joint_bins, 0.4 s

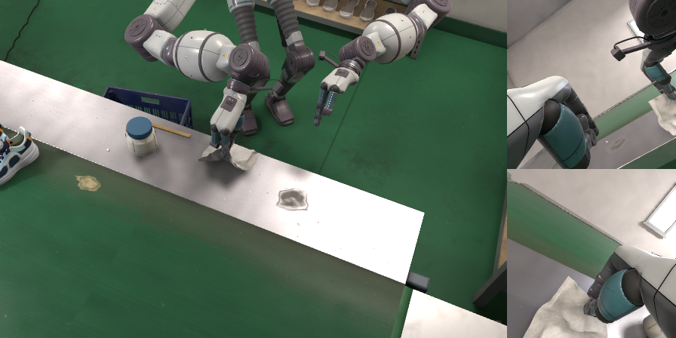R joints 80 53 -34 103 16 -99 72, 821 -497 873, 17 -17 -97, 58 -78 24, 0, tips 21 47 154, 26 65 155, 9 56 78. L joints 102 22 -72 96 14 -28 55, 855 -226 929, 50 -52 -69, -48 50 -72, 0, tips 30 -54 100, 26 -59 153, 8 -54 93. Torso joints 301. Camera 1678 -797 1997, -55 25 -80, 37 93 4

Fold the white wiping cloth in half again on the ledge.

117 131 112 151 80 125 158 0 128 128 128 128 128 128 128 128 128 128 128 128 128 128 128 128 0 128 128 128 128 128 128 128 128 128 128
